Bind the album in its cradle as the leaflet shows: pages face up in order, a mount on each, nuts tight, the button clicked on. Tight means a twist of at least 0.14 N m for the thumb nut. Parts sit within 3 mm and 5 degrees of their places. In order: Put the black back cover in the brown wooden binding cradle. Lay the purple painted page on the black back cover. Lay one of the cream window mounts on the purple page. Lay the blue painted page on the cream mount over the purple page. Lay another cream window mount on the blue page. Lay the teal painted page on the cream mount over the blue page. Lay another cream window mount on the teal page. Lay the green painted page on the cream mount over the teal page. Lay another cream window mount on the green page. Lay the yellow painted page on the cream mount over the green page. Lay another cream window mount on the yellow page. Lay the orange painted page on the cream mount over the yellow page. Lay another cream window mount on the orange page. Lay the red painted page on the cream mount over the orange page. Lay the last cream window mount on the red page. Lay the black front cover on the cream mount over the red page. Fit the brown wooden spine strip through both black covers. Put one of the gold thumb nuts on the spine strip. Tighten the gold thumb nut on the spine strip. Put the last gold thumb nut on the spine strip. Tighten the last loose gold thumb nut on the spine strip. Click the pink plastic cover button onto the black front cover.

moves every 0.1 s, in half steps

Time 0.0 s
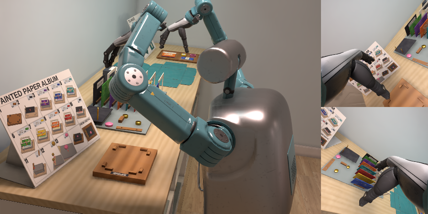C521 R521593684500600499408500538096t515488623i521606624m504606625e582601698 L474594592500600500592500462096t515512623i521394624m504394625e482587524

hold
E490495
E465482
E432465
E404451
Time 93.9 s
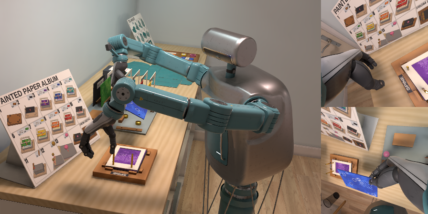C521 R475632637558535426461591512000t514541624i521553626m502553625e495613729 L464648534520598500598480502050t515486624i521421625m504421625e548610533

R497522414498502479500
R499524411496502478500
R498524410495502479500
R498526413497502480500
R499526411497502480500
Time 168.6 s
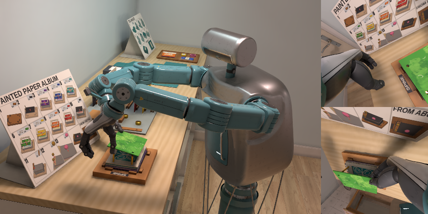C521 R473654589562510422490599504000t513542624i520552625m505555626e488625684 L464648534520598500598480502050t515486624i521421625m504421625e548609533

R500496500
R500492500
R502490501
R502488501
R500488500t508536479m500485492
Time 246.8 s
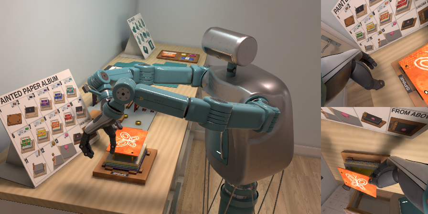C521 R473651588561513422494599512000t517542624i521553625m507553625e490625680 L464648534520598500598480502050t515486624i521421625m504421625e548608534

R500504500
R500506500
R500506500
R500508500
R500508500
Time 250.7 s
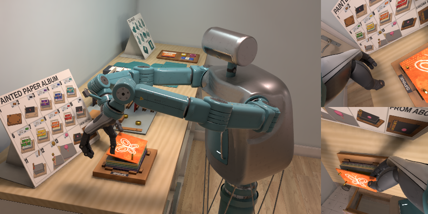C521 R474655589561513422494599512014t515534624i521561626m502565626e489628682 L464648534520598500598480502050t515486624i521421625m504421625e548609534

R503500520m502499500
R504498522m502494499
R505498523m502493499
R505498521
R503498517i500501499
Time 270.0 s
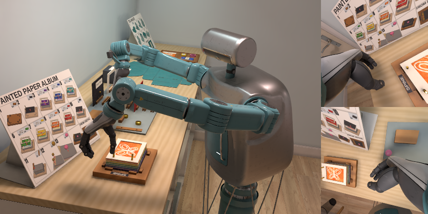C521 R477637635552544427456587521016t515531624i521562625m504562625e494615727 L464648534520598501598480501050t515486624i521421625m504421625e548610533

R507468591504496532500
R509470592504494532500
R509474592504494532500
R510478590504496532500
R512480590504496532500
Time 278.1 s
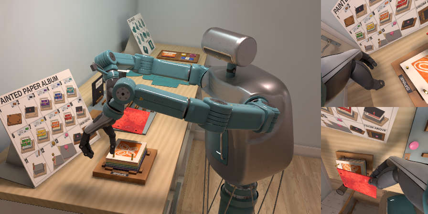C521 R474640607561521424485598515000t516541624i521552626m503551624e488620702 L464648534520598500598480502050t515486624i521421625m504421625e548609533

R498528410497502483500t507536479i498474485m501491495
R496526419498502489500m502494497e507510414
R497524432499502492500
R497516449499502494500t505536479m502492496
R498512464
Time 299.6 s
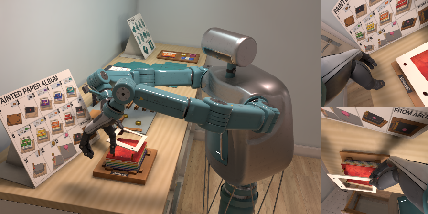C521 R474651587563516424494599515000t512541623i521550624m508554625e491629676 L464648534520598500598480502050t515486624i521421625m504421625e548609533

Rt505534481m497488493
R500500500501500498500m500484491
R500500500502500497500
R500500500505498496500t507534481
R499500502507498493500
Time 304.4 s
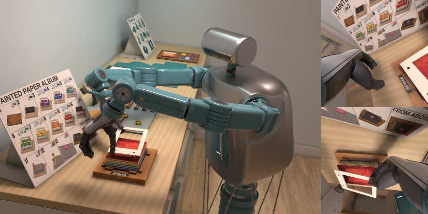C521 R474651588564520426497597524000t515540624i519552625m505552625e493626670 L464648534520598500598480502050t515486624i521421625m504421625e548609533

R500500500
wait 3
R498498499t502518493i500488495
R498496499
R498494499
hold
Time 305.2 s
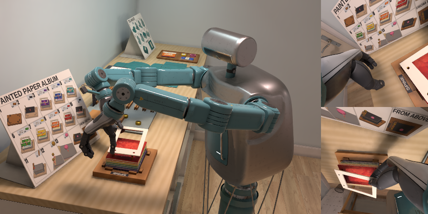C521 R474650588564520426497597524000t515540624i519552625m505552625e493625670 L464648534520598500598480502050t515486624i521421625m504421625e548609533

R500496500
hold
hold
hold
R497502500
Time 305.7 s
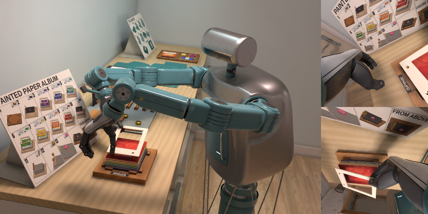C521 R474649588564521426497597524000t515540624i519552625m505552625e493625670 L464648534520598500598480502050t515486624i521421625m504421625e548609533

hold
R497504500
R500506500
R500508500
R500508500
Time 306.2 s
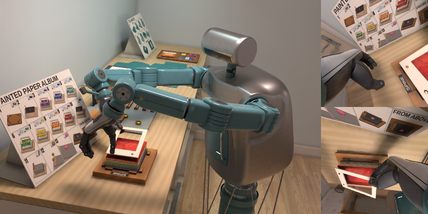C521 R473651588564520426497597524000t515540624i519552625m505552625e493625669 L464648534520598500598480502050t515486624i521421625m504421625e548609533

R500508500
R500506500
R500504500
hold
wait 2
R500502500
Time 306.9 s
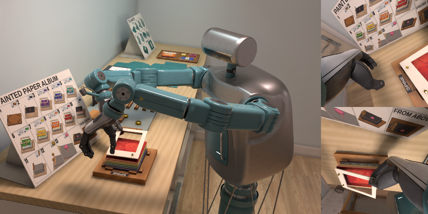C521 R473652588564521426497597524000t515540624i519552625m505552625e493626670 L464648534520598500598480502050t515486624i521421625m504421625e548609533

hold
R500504500
R500506500
hold
R500502500
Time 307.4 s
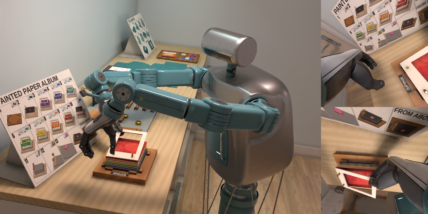C521 R473653588564521426497597524000t515540624i519552625m505552625e493627670 L464648534520598500598480502050t515486624i521421625m504421625e548609533

hold
hold
Rt501509497i500494498m500496498
Rt501500500i500499500m500499500
Rt500499500i500501500m500501500
Rt500499500i500502500m500502500
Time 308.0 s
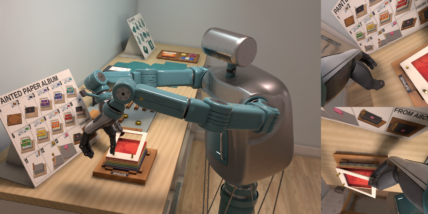C521 R473653588564521426497597524000t515538624i519553625m505553625e493627670 L464648534520598500598480502050t515486624i521421625m504421625e548609533

Rt500499500i500502500m500503500
Rt500498500i500503500m500503500
Rt500496500i500503500m500504500
Rt500498500
hold
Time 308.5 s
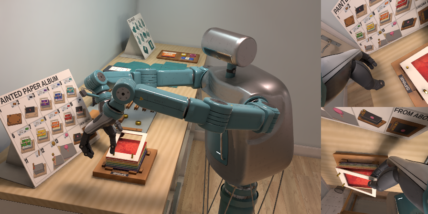C521 R473653588564521426497597524009t515535624i519558625m505558625e493627670 L464648534520598500598480502050t515486624i521421625m504421625e548609533

hold
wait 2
R502500504
R503500510t500499500i500502500m500501500
R503500517i501502500m500502500
R504500522t500498500i501503500
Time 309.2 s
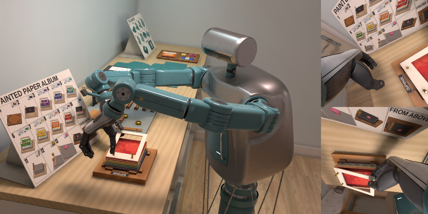C521 R474653590564521426496597524011t515534624i520559625m505560625e492628673 L464648534520598500598480501050t515486624i521421625m504421625e548609533

R505498523i501502500m499502500
R504498522i501501500
R503498520
R504500518
R504500515500500500500
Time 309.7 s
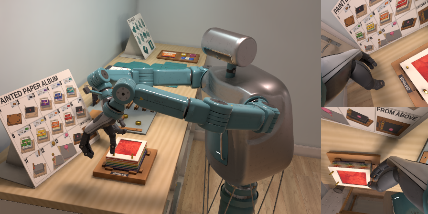C521 R475653596564521426497597524013t515533624i521561625m504561625e489630681 L464648534520598500598480501050t515486624i521421625m504421625e548609533

R500500510
hold
hold
R502492521500500507500t500499500i500501500m500501500
R502480543500498514500t500498500e491486557
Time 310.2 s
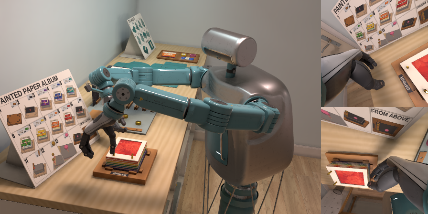C521 R475652598563522426495597524014t515533624i521561625m504561625e488630685 L464648534520598501598480502050t515486624i521421625m504421625e548609533

R501468567501498520500m500501500
R504462584501496526500i500502500m500502500
R503458593502496528500
R502456594502496528500t501499500i500502500
R499458592502496528500
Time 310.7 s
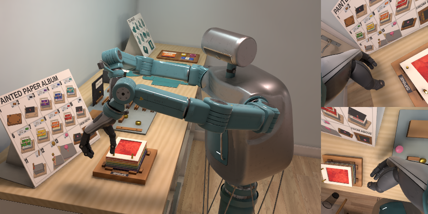C521 R475642622557539428469592524018t515531624i521564625m504564625e488624709 L464648534520598500598480501050t515486624i521421625m504421625e548609533

R494460591504494530500t500498500m500501500e519472580
R490464591504494530500t500499500
R484466592502496528500
R477470591501496530500
R471474590501494530500
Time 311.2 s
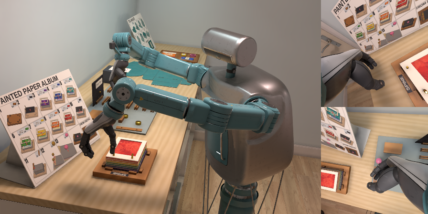C521 R471633647547555430444579524020t515530624i521564625m504564625e494619729 L464648534520598500598480501050t515486624i521421625m504421625e548609533

R466478589502496528500
R464480589504496530500
R461480590502496531500e537494555
R461480590502496531500
R462484591502496531500
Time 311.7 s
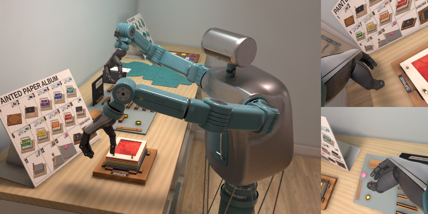C521 R460628671532567433423559523020t515530624i521564625m504564625e503618745 L464648534520598500598480502050t515486624i521421625m504421625e548610533

R462488591502496528500
R462490591502496528500
R462492591502496528500
R465498591502498528500
R467504592502498528500
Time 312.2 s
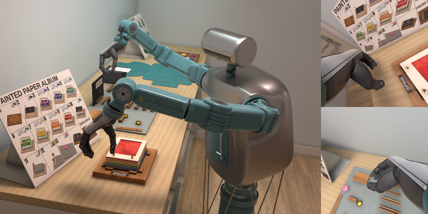C521 R449627696515574435409537521020t515530624i521564625m504564625e514621756 L464648534520598500598480501050t515486624i521421625m504421625e548609533

R467510592502498528500
R470514591500496527500i500499500
R474520592501496526500m500499500
R473522594501498526500m501500500
R473524594501498526500t500501500m500499500
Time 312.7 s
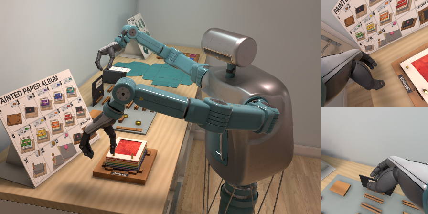C521 R441631719500577436403515518019t515530624i521563625m504564625e527625765 L464648534520598500598480501050t515486624i521421625m504421625e548609533

R474526592501498526500t500499500m500501500
R481534575501498520500t500501500m500499500
R489540554501498513500t500499500m500501500
R494540530t500504499i500497499m500499500
R498534513t500501500i500499500
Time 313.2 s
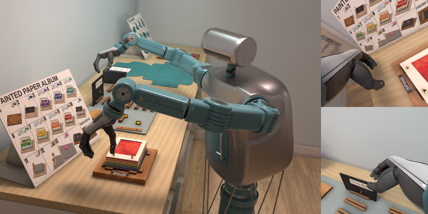C521 R437641736490576436401500516017t515531624i521562625m504564625e535625769 L464648534520598500598480502050t515486624i521421625m504421625e548609533

R500526503t500504499i500497499
R502518501t501507498i500496499m500498499
R500512500t500499500i500501500m500499500
R500512500t500497501i500503501
R501512498
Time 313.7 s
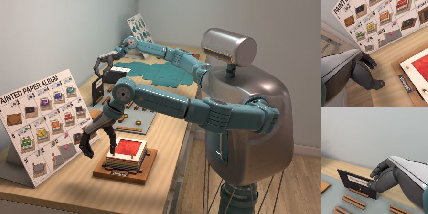C521 R437646737490576436401501516015t515532624i521562625m504562625e536626769 L464648534520598500598480502050t515486624i521421625m504421625e548609533

R503512500t500497501m500501500
R506510499t500500501m500500501
R506512499
R506512499
R506510499
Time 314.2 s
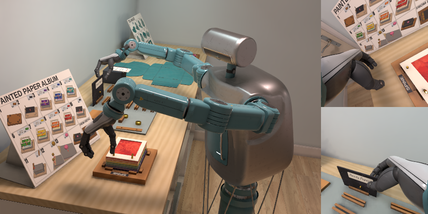C521 R438648736490576436401501516017t515531625i521563625m504563626e538625770 L464648534520598500598480502050t515486624i521421625m504421625e548609533

R506506499m500500499
R503502500
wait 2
Rt500507499i500495500m500496500
hold
Ri500494500m500495501
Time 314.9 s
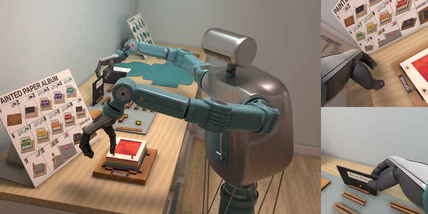C521 R439649736490576436401501516009t515536624i521560626m504560625e538625770 L464648534520598500598480502050t515486624i521421625m504421625e548609533

Rt500504500i500494500m500495500
Rt500503500i500494500m500495500
Rt500503500i500494499m500494499
Rt500499500i500499499m500495500
Rt501514495i499490496m500496498
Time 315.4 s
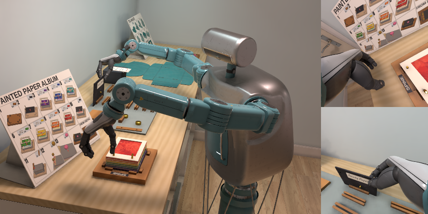C521 R438649736490576436401501516002t515537625i521554626m504554626e538625770 L464648534520598500598480502050t515486624i521421625m504421625e548609533

Rt503529486i498482491m500493495
Rt505539478i498475487m501489493
Ri497476487m501489493
Rm501489494
hold
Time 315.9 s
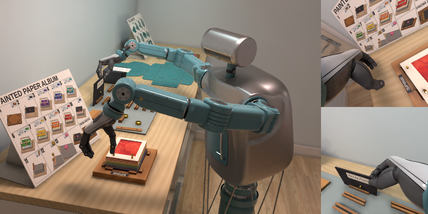C521 R438649736490576436401501516000t515540624i522553625m505553625e538625770 L464648534520598500598480502050t515486624i521421625m504421625e548609533

Rt505536480
hold
R500490500
R500472500
R502454494
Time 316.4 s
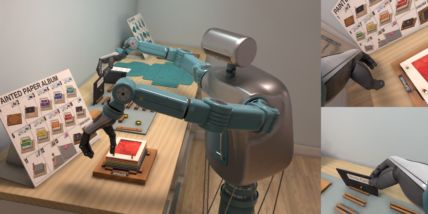C521 R438645736490576436401500516000t515540624i521553625m504553625e538625770 L464648534520598500598480502050t515486624i521421625m504421625e548609533

R506440485500500497500
R515442469499500494500
R521456449498502489500
R529468435499502484500
R533476425497500483500
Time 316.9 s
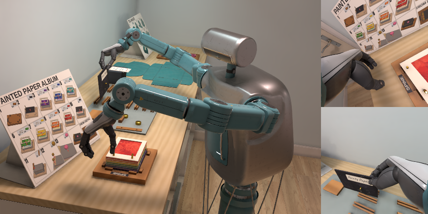C521 R444633724496576436402510517000t515541624i521553625m504554625e535625769 L464648534520598500598480502050t515486624i521421625m504421625e548609533

R534480424497500483500
R533480425497502480500
R530482426498502479500e467496484
R529488428498500479500
R528490429496500478500
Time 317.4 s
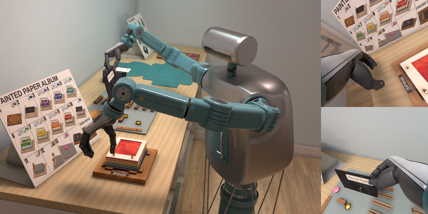C521 R453629704509575434406527518000t515541624i521553625m504554625e527624765 L464648534520598500598480502050t515486624i521421625m504421625e548609534

R528494429497502476500e460492477 Le501502498
R525494430496502475500
R527496431496500475500
R526500432497500473500
R523502433496502470500
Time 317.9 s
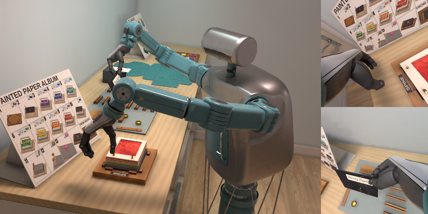C521 R461628685525569432415549519000t515541624i521553625m504554625e515622757 L464648534520598500598480502050t515486624i521421625m504421625e548609533

R522504435496502470500
R522506437496502470500e464490465
R522506437496502470500
R522506437495502472500
R523506436495502472500
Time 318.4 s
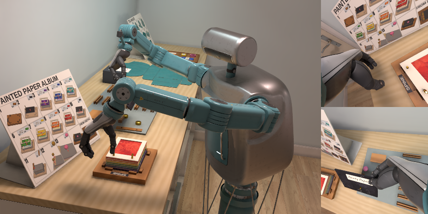C521 R467629670539559429430569519000t515541624i521553625m504553625e505620747 L464648534520598500598480502050t515486624i521421625m504421625e548609533

R522506435495502472500
R520506431497502473500
R516508428497502473500
R515510427496502475500e472498453
R512512425496502475500
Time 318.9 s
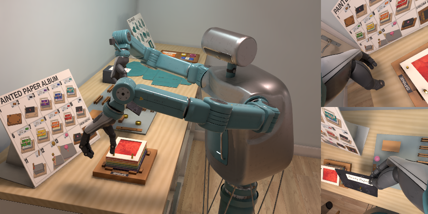C521 R473631649552544427452586517000t515541624i521553625m504553625e497621735 L464648534520598500598480502050t515486624i521421625m504421625e548609533

R508512423497502476500
R505516420496502478500
R503518419497502480500
R502518418497502480500
R501520415497502480500
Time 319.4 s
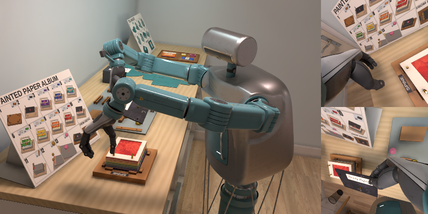C521 R475635627559531425471594516000t515541624i521553625m504553625e490623718 L464648534520598500598480502050t515486624i521421625m504421625e548609533

R500522414498502479500
R498520416497502480500e488506428
R498520416497504480500
R497520417498504482500
R497520417497502483500
